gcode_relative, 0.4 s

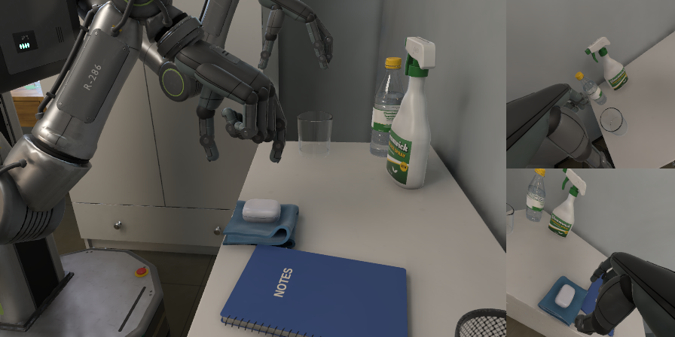R 657 -329 147, 0 0 -100, 100 1 0, 49, tips 18 10 148, 18 102 149, 8 52 88, -12 48 78, -26 47 71. L 707 44 208, 0 0 -100, -100 0 0, 114, tips 18 13 147, 25 -124 148, 5 -124 149, -15 -125 145, -33 -123 122. Camera 757 -850 364, -15 89 -42, 99 15 -4

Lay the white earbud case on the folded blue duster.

T1 G91 G1 X0.1 Y0.4 Z0.0 A0.0 B0.1 C0.0 S49.3
